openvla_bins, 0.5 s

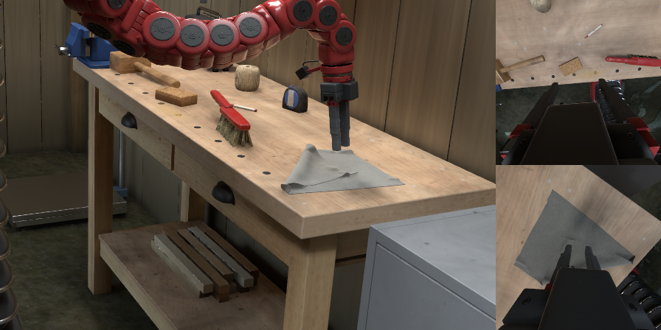R 200 -48 1756, 8 96 28, -59 27 -76, 26. L -138 -455 2195, -7 94 32, 47 32 -82, 80. Camera 595, 7 -94 -32

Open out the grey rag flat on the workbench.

145 138 153 122 159 141 84 127 128 129 128 128 128 255
